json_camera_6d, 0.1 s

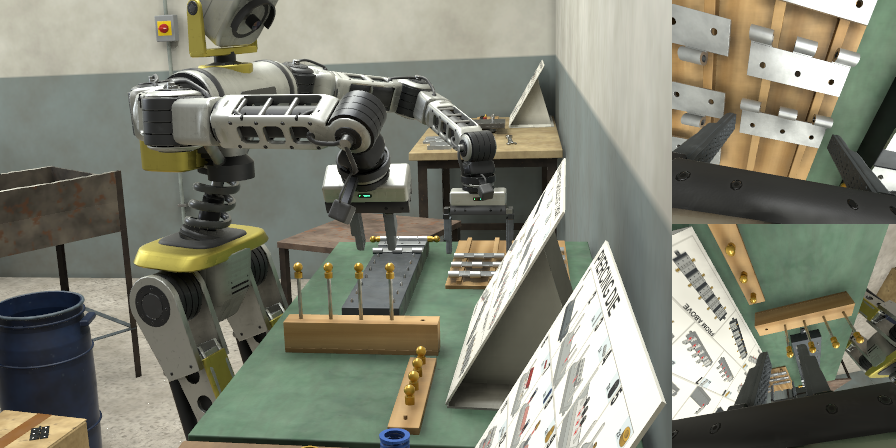R 56 22 1292, 14 71 69, -98 0 20, 33. L 293 48 1904, 5 97 22, -98 0 20, 110. Base. Camera 511, -5 -97 -22
{"right": {"position": [0.056, 0.022, 1.292], "rotation": [-0.138, 0.704, -0.696, -0.980, 0.005, 0.199], "gripper": 0.033}, "left": {"position": [0.293, 0.048, 1.904], "rotation": [-0.197, 0.226, -0.954, -0.979, 0.000, 0.202], "gripper": 0.110}, "base": [0.000, 0.000, 0.000]}

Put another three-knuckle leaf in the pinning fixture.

{"right": {"position": [0.056, 0.022, 1.292], "rotation": [-0.137, 0.703, -0.698, -0.980, 0.006, 0.199], "gripper": 0.033}, "left": {"position": [0.293, 0.057, 1.906], "rotation": [-0.196, 0.225, -0.954, -0.979, 0.002, 0.202], "gripper": 0.110}, "base": [0.000, 0.000, 0.000]}
